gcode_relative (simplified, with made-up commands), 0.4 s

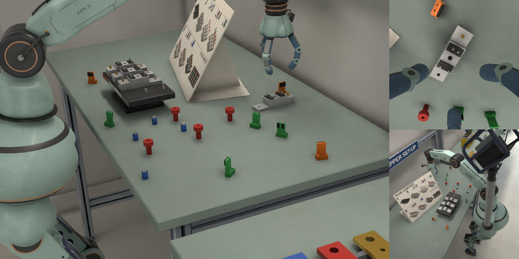R 640 -145 127, 0 0 -100, 7 -100 1, 66, tips 0 -41 147, 35 21 146, -36 21 146. Base. Camera -180 -1579 724, 33 84 -43, 92 -39 -6

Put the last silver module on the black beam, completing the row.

G91 G1 X1.4 Y-2.4 Z-33.8 A0.0 B0.0 C0.0 S66.6
